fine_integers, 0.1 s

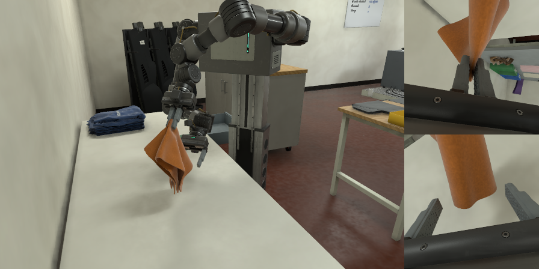R 512 -13 940, 87 16 -47, 18 -98 0, 98. L 618 8 1131, 73 13 -67, -18 98 -1, 9. Base. Camera 1336 561 1446, -80 -48 -36, -51 86 -2
51226,-1284,94020,-26087,-2298,-15574,9768,61814,750,113111,-2091,22929,860,898,0,0,0

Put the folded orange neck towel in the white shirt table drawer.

52157,-1234,93941,-26070,-2302,-15585,9768,61812,749,113125,-2033,22929,872,482,8,0,-2
